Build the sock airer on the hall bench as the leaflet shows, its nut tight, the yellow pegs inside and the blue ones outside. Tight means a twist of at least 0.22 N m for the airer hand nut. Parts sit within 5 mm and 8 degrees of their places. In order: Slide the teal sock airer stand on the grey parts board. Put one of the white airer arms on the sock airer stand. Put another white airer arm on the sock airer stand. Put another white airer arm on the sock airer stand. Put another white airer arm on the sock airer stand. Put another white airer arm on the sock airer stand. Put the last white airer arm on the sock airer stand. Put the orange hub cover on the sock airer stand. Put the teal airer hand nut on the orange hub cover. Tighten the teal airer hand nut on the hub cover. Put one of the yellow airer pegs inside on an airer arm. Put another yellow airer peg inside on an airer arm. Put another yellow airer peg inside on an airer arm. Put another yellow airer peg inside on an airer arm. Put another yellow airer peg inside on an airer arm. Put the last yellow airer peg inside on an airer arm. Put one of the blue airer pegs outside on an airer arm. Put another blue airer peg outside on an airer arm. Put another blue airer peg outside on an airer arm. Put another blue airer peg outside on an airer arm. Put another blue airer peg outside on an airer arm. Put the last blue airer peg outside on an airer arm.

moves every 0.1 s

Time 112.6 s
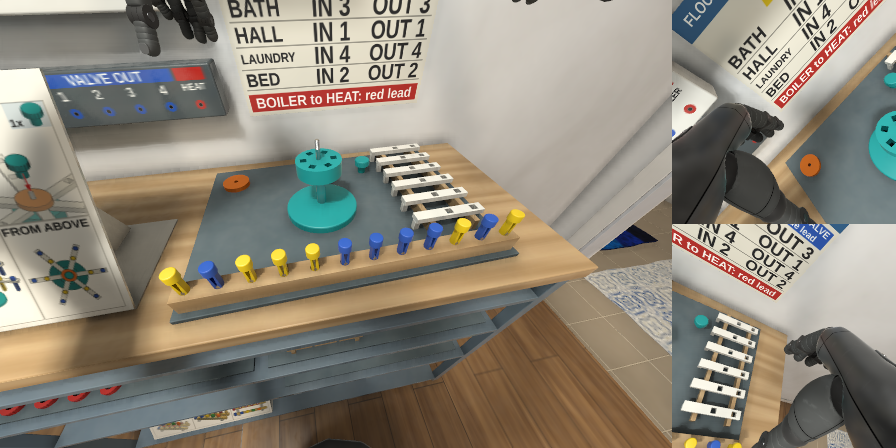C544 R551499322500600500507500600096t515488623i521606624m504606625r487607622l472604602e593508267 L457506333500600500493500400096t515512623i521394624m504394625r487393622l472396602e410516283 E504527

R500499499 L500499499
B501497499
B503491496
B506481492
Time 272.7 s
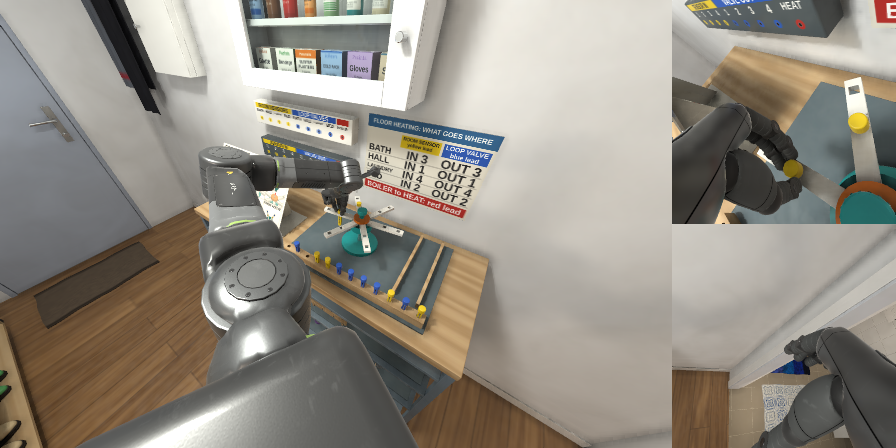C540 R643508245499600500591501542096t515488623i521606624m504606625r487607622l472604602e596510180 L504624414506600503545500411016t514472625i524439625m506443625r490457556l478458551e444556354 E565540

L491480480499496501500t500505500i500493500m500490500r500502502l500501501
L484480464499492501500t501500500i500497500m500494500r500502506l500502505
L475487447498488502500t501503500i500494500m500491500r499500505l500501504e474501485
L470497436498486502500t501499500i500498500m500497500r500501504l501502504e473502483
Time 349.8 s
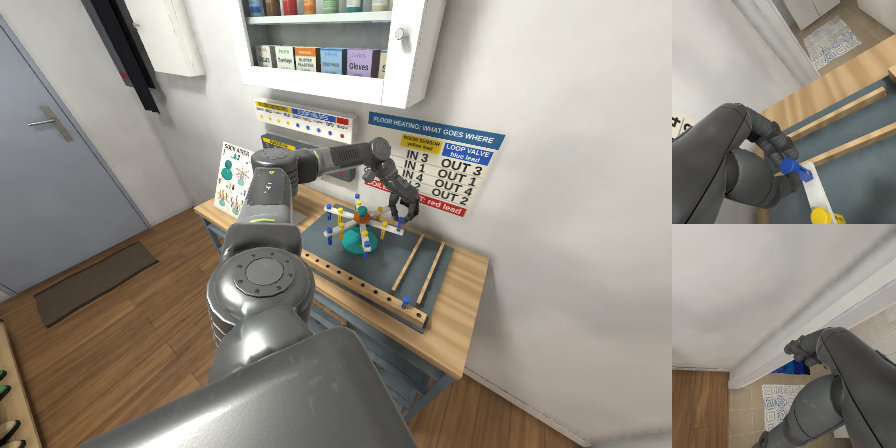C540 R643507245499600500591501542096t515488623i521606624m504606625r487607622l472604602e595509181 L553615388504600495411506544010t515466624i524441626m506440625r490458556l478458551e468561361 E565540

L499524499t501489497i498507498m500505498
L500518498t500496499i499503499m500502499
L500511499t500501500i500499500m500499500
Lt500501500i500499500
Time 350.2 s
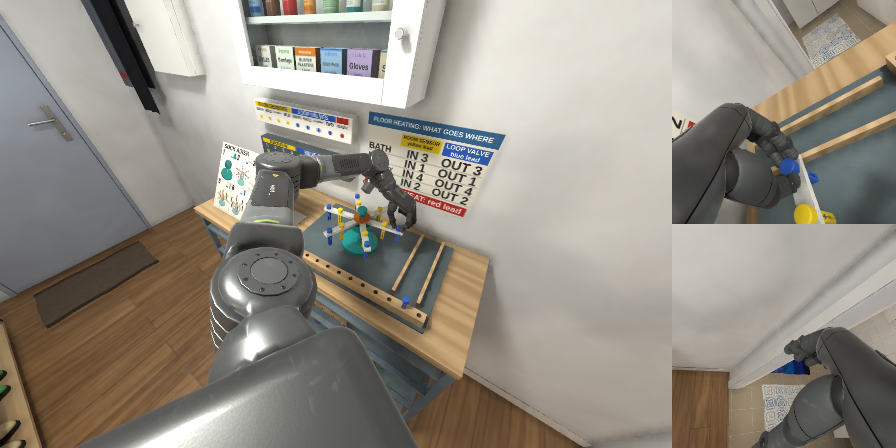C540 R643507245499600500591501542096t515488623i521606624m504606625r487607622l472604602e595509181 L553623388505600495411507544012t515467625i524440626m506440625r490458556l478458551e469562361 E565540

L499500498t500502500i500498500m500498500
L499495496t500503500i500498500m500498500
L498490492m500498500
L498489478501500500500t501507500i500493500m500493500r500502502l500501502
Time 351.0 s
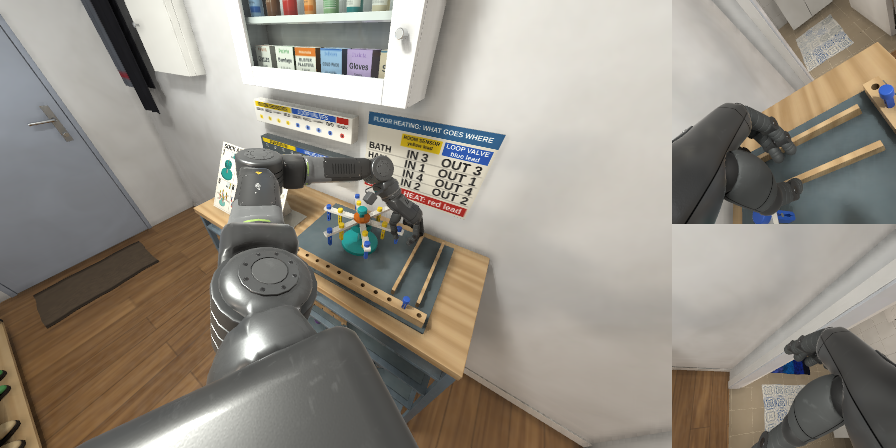C540 R643507245499600500591501542096t515488623i521606624m504606625r487607622l472604602e595509181 L552620368503600497411504546025t515473625i524433625m506433625r490460561l478460555e458559359 E565540

L496503421501503502500t500502500i499499500m500499500r500500502l501501504
L496515425501503502500t500503500i500498500m500497500r500500502
L496527432501503501500r500500502
L497530449i500498500r500500502
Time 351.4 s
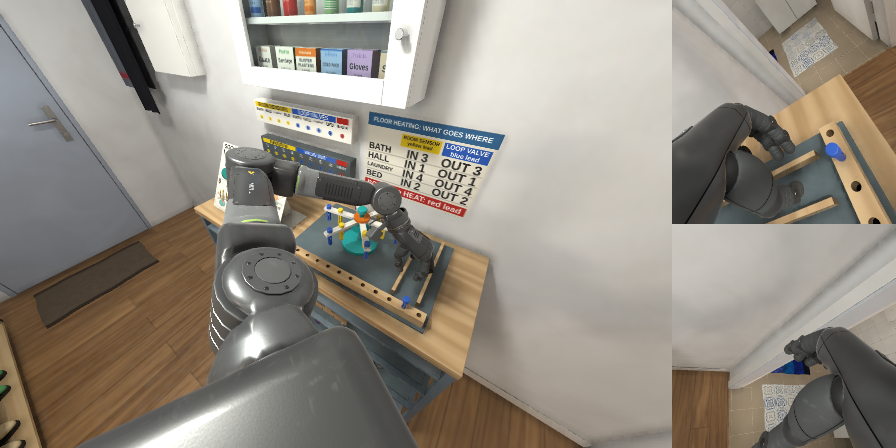C540 R643507245499600500591501542096t515488623i521606624m504606625r487607622l472604602e595509181 L550625340500600500413500550030t515476625i524431625m506430625r490460564l479461559e455559358 E565540

L498525467500501500500r500500502
L499515484
hold
hold
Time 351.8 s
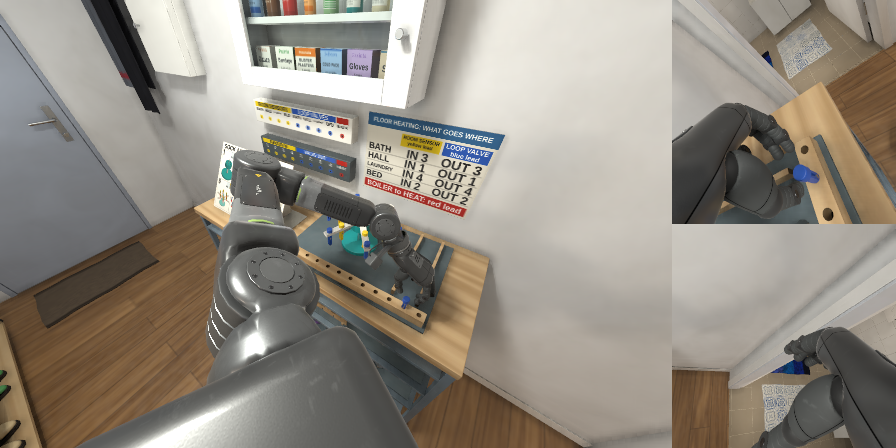C540 R643507246499600500591501542096t515488623i521606624m504606625r487607622l472604602e595509181 L549633332500600500414500550032t515476625i523430625m506430625r490460566l479461559e457561359 E565540

hold
L500501499
L500504499
L499510499
L499513499
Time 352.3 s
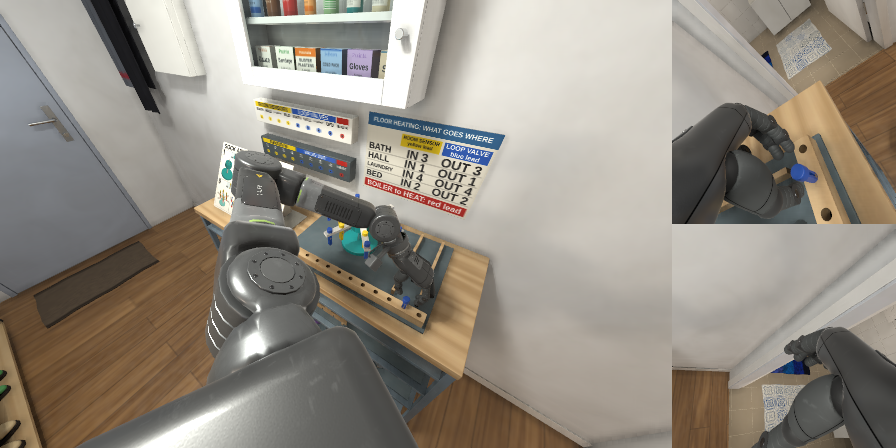C540 R643507246499600500591500542096t515488623i521606624m504606625r487607622l472604602e595509181 L549634332500600500414500550032t515476625i523430625m506430625r490460566l479461559e457561359 E565540

L499512498
L500508498t500496500i500503500m500503500
L500504499t500494500i500505500m500505500
Li500505500m500505500
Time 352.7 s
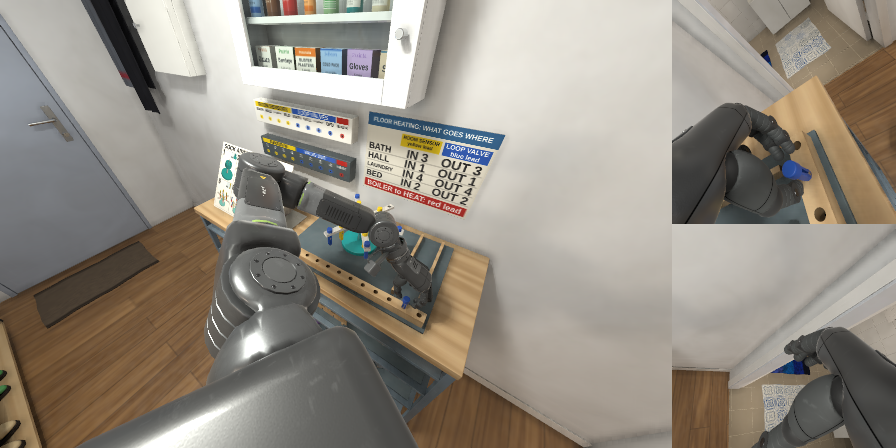C540 R643507246499600500591501542096t515488623i521606624m504606625r487607622l472604602e595509181 L549638332500600500414501550027t515474625i523432625m506432626r490460566l479461559e458562359 E565540

Lt500495500i500505500m500506500
Lt500495500i500505500m500506500
Li500505500m500506500
Lt500495500i500506500m500506500
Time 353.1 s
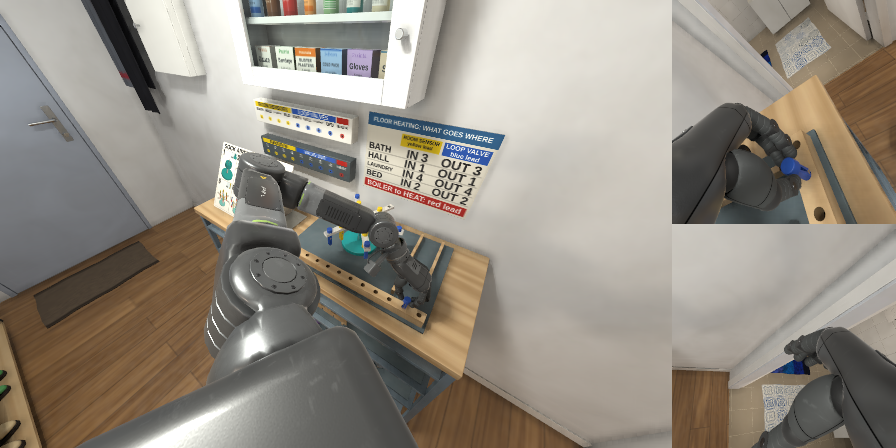C540 R643507246499600500591501542096t515488623i521606624m504606625r487607622l472604602e595509181 L549639332500600500414501550015t515468625i524438626m506439626r490460566l479461559e458562359 E565540

Lt500500499i500506500m500506500
Lt500495499i500502499m500502499
Lt501489496i499503498m500503497r500500498l500500499
Lt502482495i499504498m500504497r500500497l500500497
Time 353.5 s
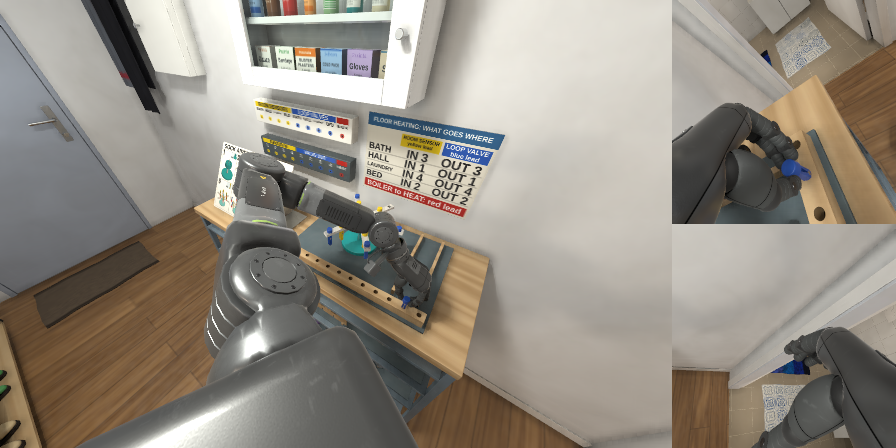C540 R643507246499600500591501542096t515488623i521606624m504606625r487607622l472604602e595509181 L549639332500600500414501550012t515468625i524440625m506442626r490460566l479461559e458562359 E565540

Li499506498l501500497
L500498498m499507497r500500497
L500493498t501487496i498508497r500500497l501499498
L500485499l500500498
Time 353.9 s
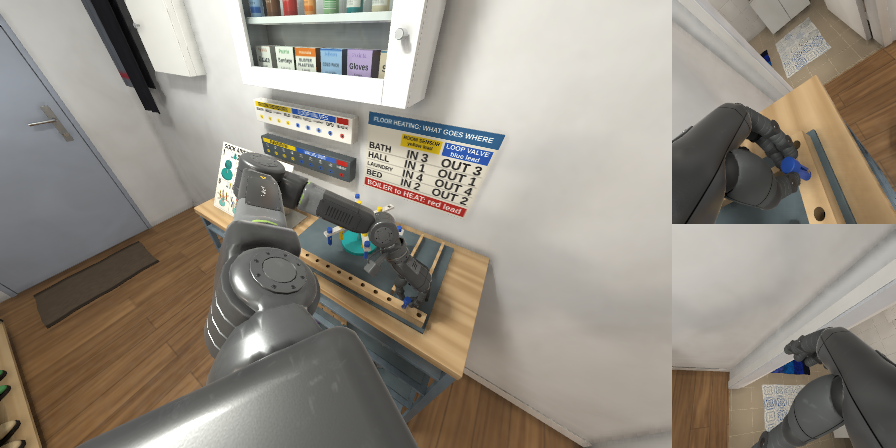C540 R643507246499600500591501542096t515488623i521606624m504606625r487607622l472604602e595509181 L549638332500600500414500550011t515466624i524439626m506441625r490460562l479461556e458562359 E565540

L500468501r500500497l500500498
L500452505500498500500l500500498
L501439520500492500500r500499497l500499498
L500435537500485501500
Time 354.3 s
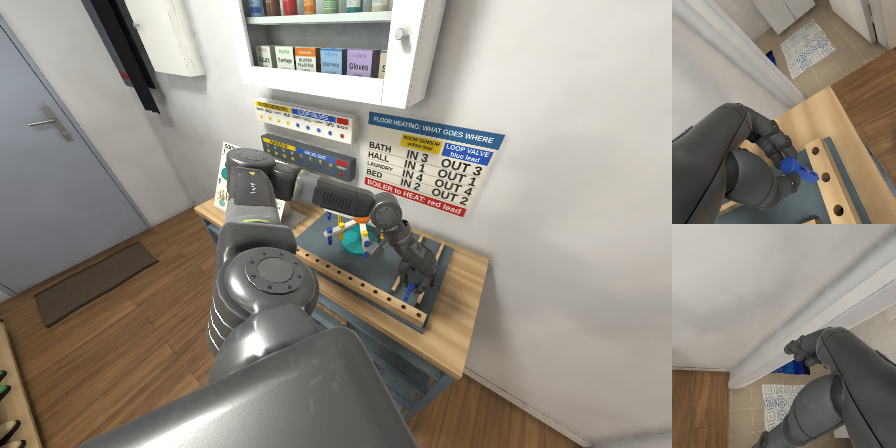C540 R643507246499600500591501542096t515488623i521606624m504606625r487607622l472604602e595509181 L549622335500600500412500547011t515466624i523439625m506442625r490460559l479460553e454558358 E565540

L501438556500479501500
L502447567500475500500r500499498l500499498
L502465574500472500500
L502481577500471500500
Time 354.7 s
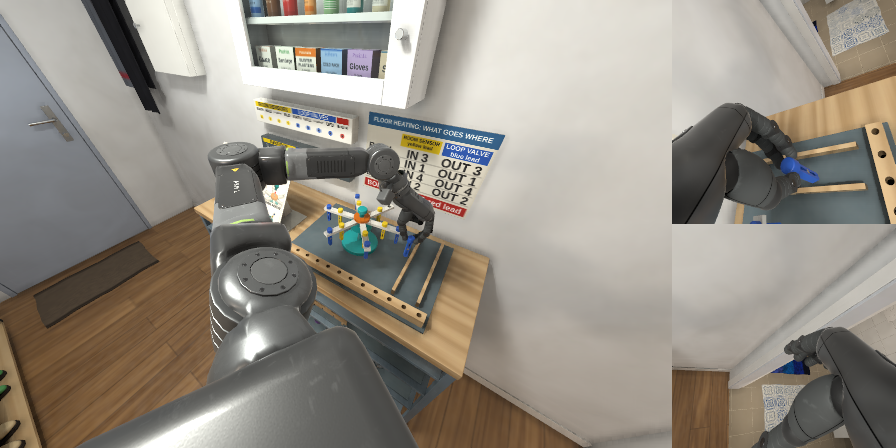C540 R643507246499600500591500542096t515488623i521606624m504606625r487607622l472604602e595509181 L550602359500600499402500517010t515466624i523439625m506442625r490459556l478459551e450555356 E565540

L502493577501471501500m500506498r499498499
L503498576501471500500
Re500500500 L503500576501471500500e519502507
L502500576501471500500
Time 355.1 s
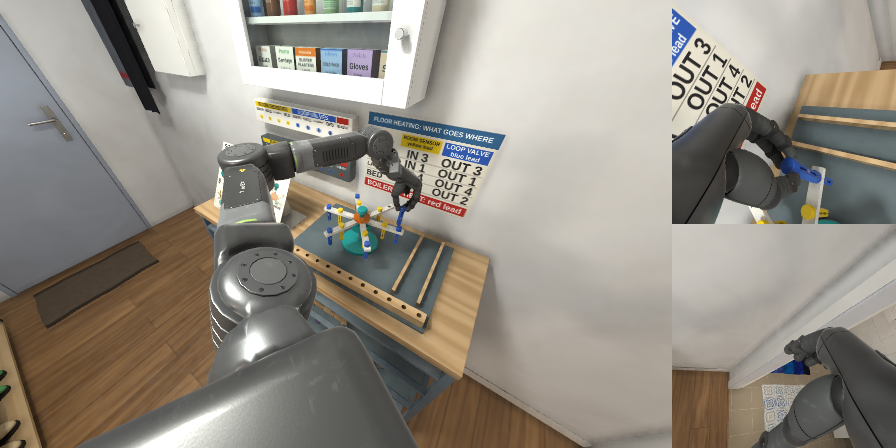C540 R643507245499600500591500542096t515488623i521606624m504606625r487607622l472604602e595509181 L551601389500600498402500479010t515466624i523439625m506442625r490457556l478459551e455557358 E565540

L502499575502472500500
L502503570501473501500
L502511555502479500500
L501518538502485500500
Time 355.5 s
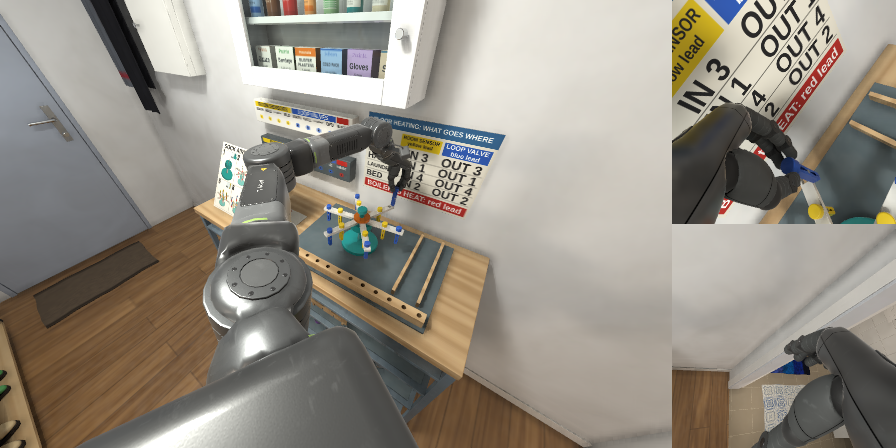C540 R643507245499600500591500542096t515488623i521606624m504606625r487607622l472604602e595509181 L552602416500600498415499447010t515466624i523439625m506442625r490457556l478459551e467558361 E565540

L500516519502492500500
L500508507
L500501500
hold
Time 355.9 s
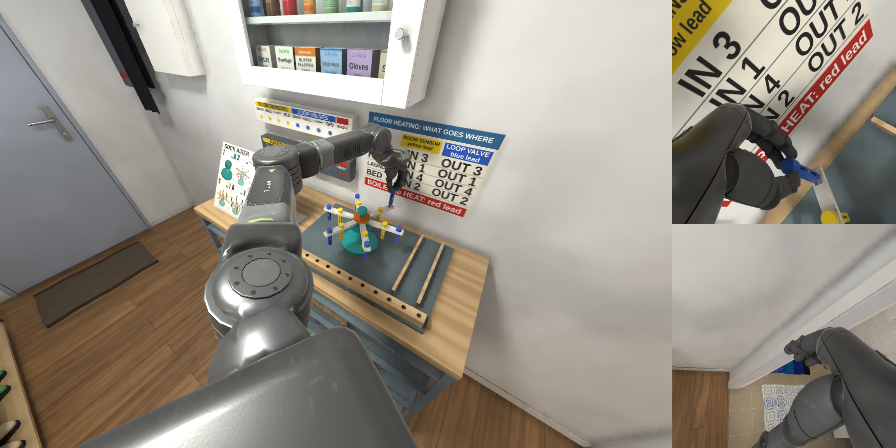C540 R643507245499600500591500542096t515488623i521606624m504606625r487607622l472604602e595509181 L552607421500600499419500441010t515466624i523439625m506442625r490457556l478459551e469559361 E565540

hold
hold
hold
L499499499501501500500
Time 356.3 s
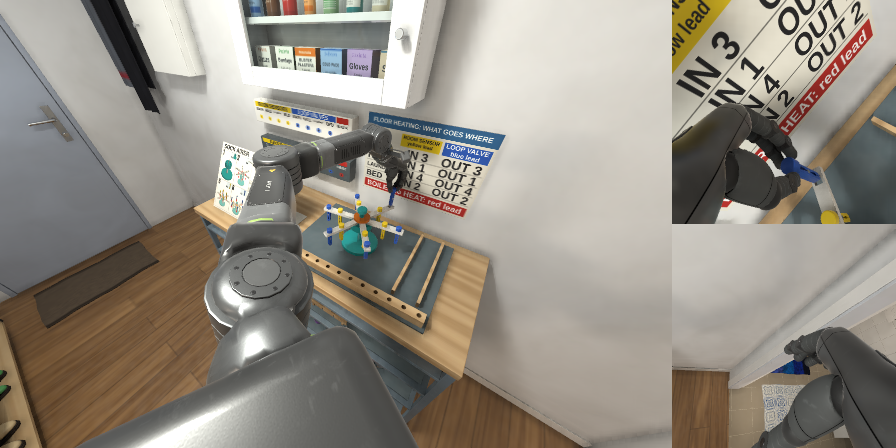C540 R643507245499600500591501542096t515488623i521606624m504606625r487607622l472604602e595509181 L552607421500600500419500441010t515466624i523439625m506442625r490457556l478459551e469559361 E565540

L498498498502503498500t500487496m500506497
L496499497502505497500
L495501497502505497500
L497503498502504497500
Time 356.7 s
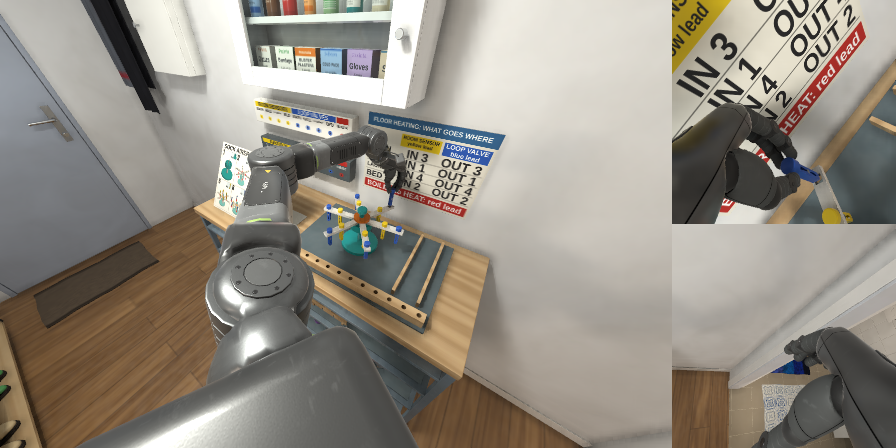C540 R643507245499600500591501542096t515488623i521606624m504606625r487607622l472604602e595509181 L551607421504600502416504446010t515466624i523439625m506442625r490457556l478459551e467559361 E565540

L498504498
L499505498500501500500
L500505498
L500504498
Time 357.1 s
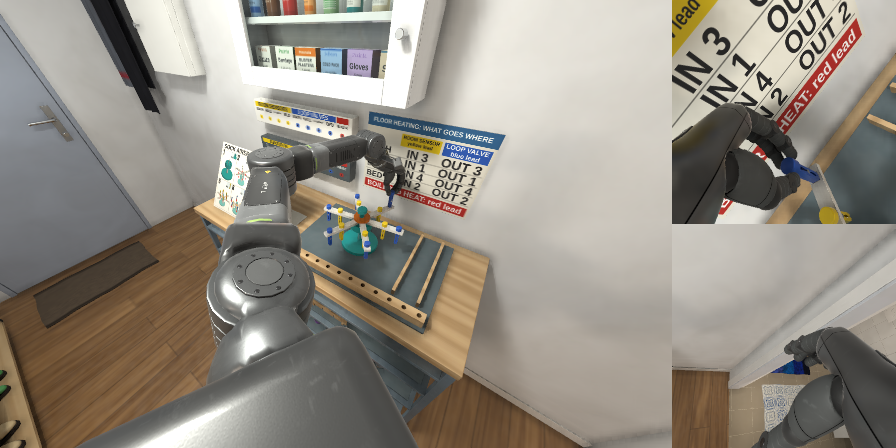C540 R643507245499600500591501542096t515488623i521606624m504606625r487607622l472604602e595509181 L551610421504600502415505447010t515466624i523439625m506442625r490457556l478459551e466560361 E565540

L500502499
hold
hold
hold
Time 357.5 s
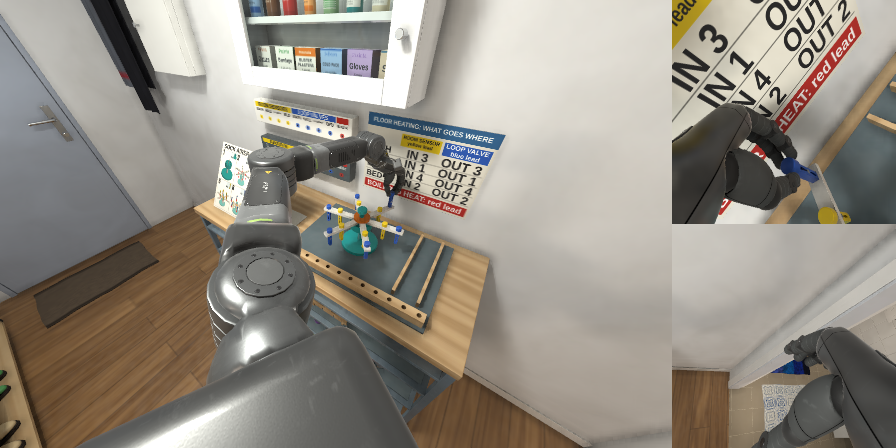C540 R643507245499600500591501542096t515488623i521606624m504606625r487607622l472604602e595509181 L551610421504600502415505447010t515466624i523439625m506442625r490457556l478459551e466560361 E565540

L499501498
L499505498
L499513498
L499520499
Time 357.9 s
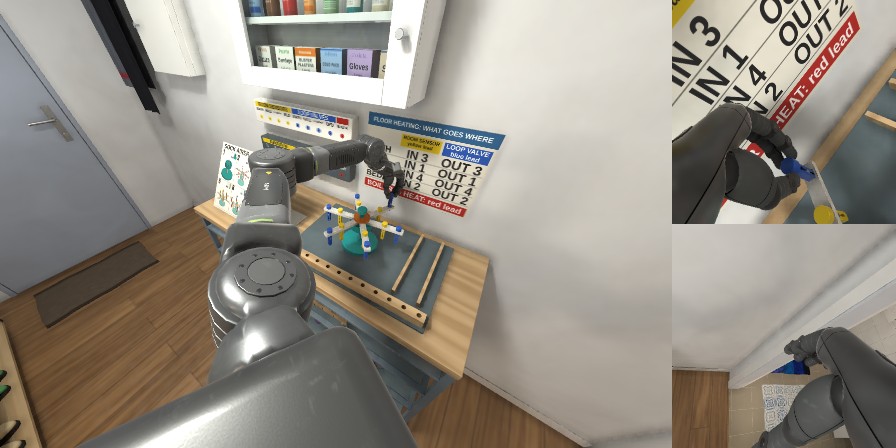C540 R643507245499600500591501542096t515488623i521606624m504606625r487607622l472604602e595509181 L551614421504600502415505447010t515466624i523439625m506442625r490457556l478459551e466560361 E565540

L500524499
L500524499t500490497i499506498m500504498
L500518498t500497499i500502499m500501499
L499510498t500501500i500499500m500499500
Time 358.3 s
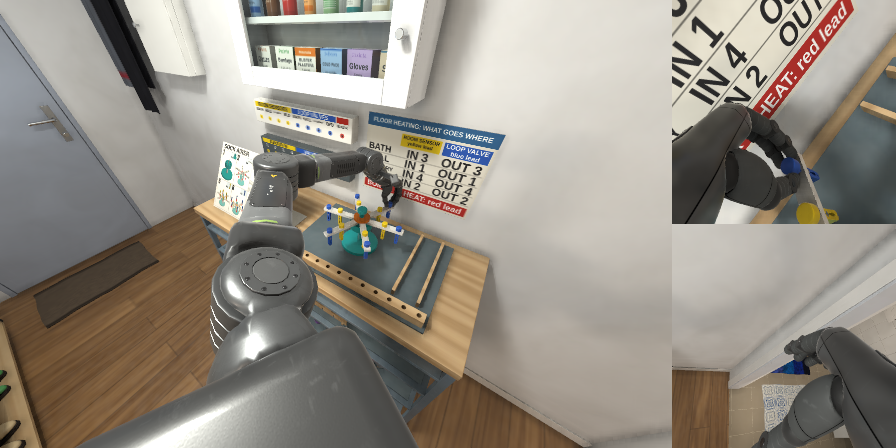C540 R643507245499600500591501542096t515488623i521606624m504606625r487607622l472604602e595509181 L551623421504600502415505447012t515467624i524439625m506441625r490457556l478459551e468563361 E565540

L499503498t500501500i500499500m500499500
L499500498t500502500i500498500m500498500
L499495498t500503500i500498500m500498500
L498487498t500504500i499498500m500498500
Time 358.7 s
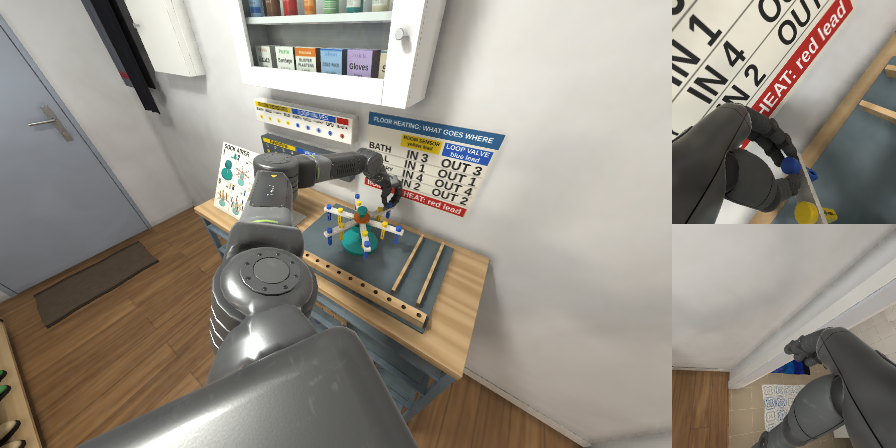C540 R643507245499600500591501542096t515488623i521606624m504606625r487607622l472604602e595509181 L551622421504600502415505447016t515469624i524436625m506439625r490457556l478459551e468563361 E565540

L492469496500499500500t500507500i500494500m500493500r500501502l500501502
L482451492500497500500t500503500i500498500m500496500r500502506l501502505
L463438485500494500500t500507500i500494500m500492500r500501504l500501504
L445435479499491500500t500502500i500499500m500497500r501503504
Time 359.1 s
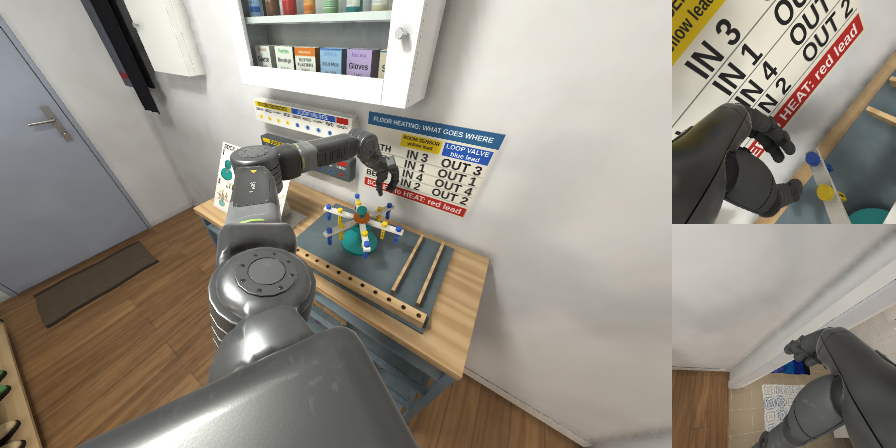C540 R643507245499600500591501542096t515488623i521606624m504606625r487607622l472604602e595509180 L542604417504600503418505443028t514475624i523431625m506432625r490459560l478460555e458558359 E565540

L432445474499489501500t500507500i500493500m500493500r501502504l500500502
L427460473498488501500t501502500i500498500m500498500e439489470
L426478472498488502500t501507500i500493500m500493500r500500502e440495464
L427492472498488502500t500502500i500499500m500498500r500500502l500500502
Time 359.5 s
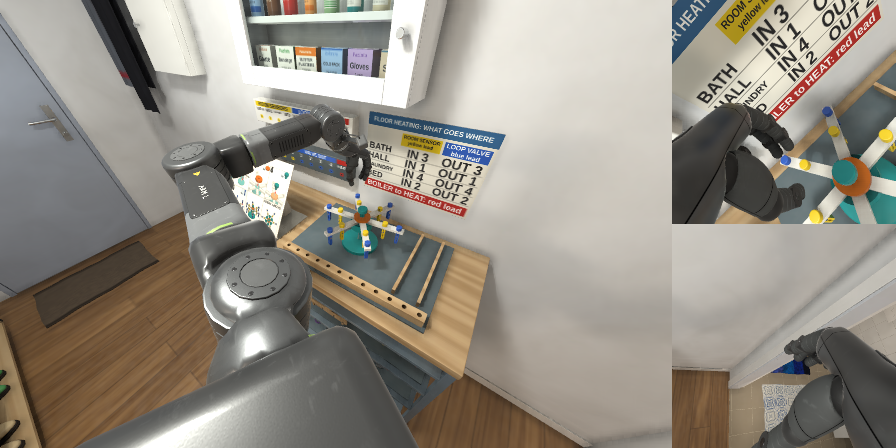C540 R643507245499600500591501542096t515488623i521606624m504606625r487607622l472604602e595509181 L515591408502600502428503431039t515480624i523426625m506426625r491461564l478460557e435553348 E565540

L427498472498488502500t500507500i500493500m500493500
L429500473498488502500t500502500i500498500m500499500r499499502l501501503
L436499475498489501500t500507500i500493500m500493500
L449499479498492501500t500502500i500499500m500499500
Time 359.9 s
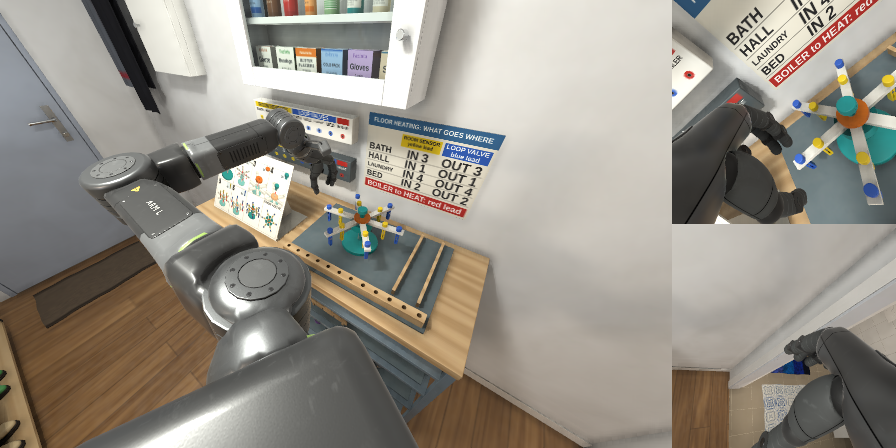C540 R643507245499600500591500542096t515488623i521606624m504606625r487607622l472604602e596509181 L489591399501600501440501420049t515485624i523421626m506421625r490460566l479461560e416551330 E565540

L467499487498495501500t500507500i500494500m500493500e483500475
L483500494499497501500e492503488
L495500498m500496500
hold
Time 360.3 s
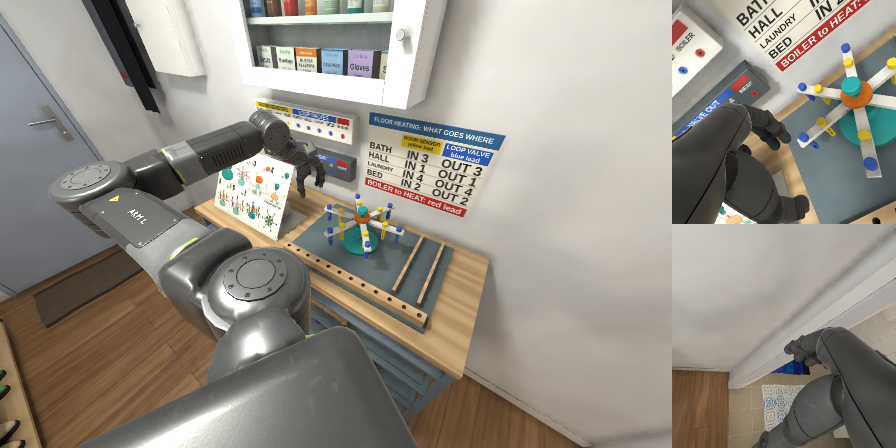C540 R643507245500600500591500542096t515488623i521606624m504606625r487607622l472604602e596509181 L482591397500600500443500418059t515490624i523416625m506416625r490460566l479461560e412551323 E565540

hold
hold
hold
hold
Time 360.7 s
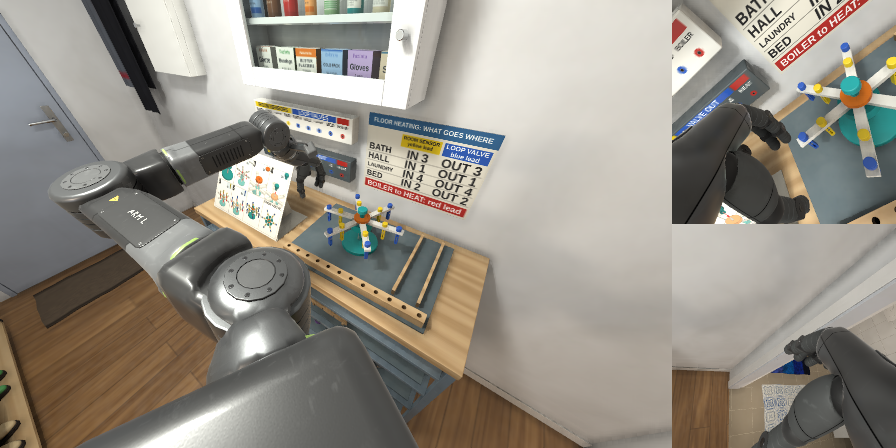C540 R643507245500600500591500542096t515488623i521606624m504606625r487607622l472604602e596510181 L482591397500600500443500418059t515490624i523416625m506416625r490460566l479461560e412551323 E565540

hold
L502499500
hold
hold
hold
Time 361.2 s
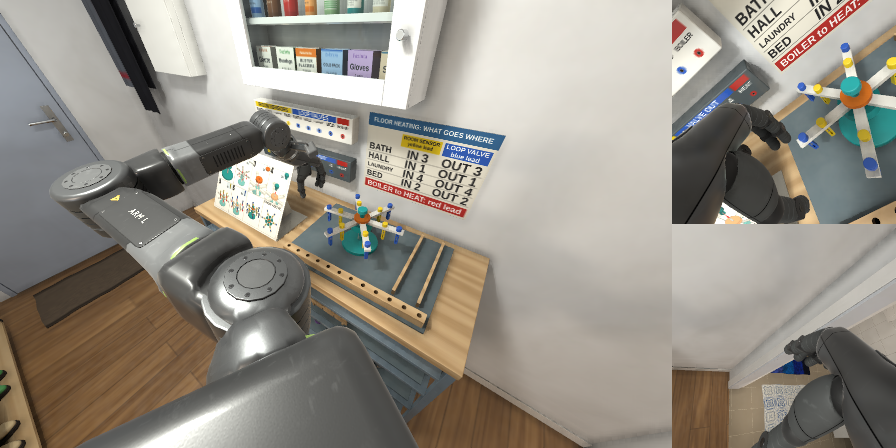C540 R643507245500600500591500542096t515488623i521606624m504606625r487607622l472604602e596509181 L482591397500600500442500418059t515490624i523416625m506416625r490460566l479461560e412551324 E565540

hold
hold
hold
hold
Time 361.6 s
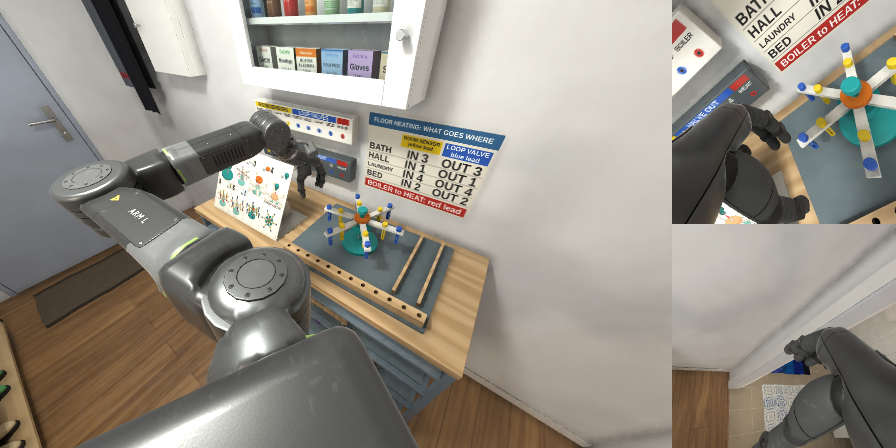C540 R643507245500600500591500542096t515488623i521606624m504606625r487607622l472604602e596509181 L482591397500600500442500418059t515490624i523416625m506416625r490460566l479461560e412551324 E565540

hold
hold
hold
hold
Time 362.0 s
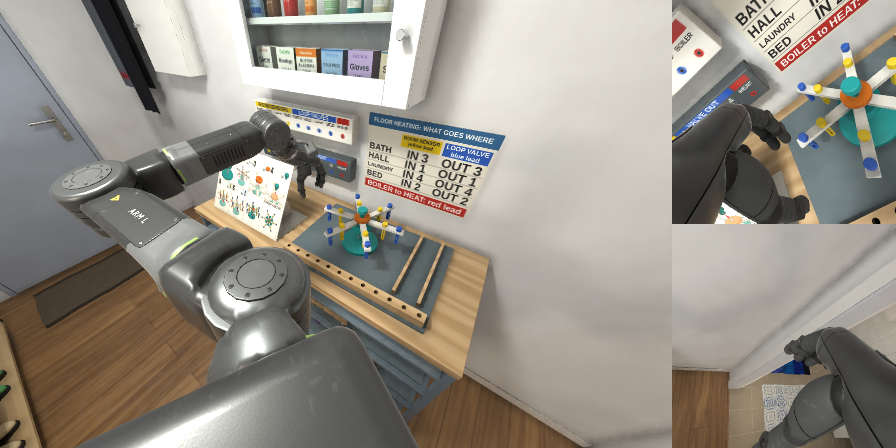C540 R643507245500600500591500542096t515488623i521606624m504606625r487607622l472604602e596509181 L482591397500600500442500418059t515490624i523416625m506416625r490460566l479461560e412551324 E565540

done
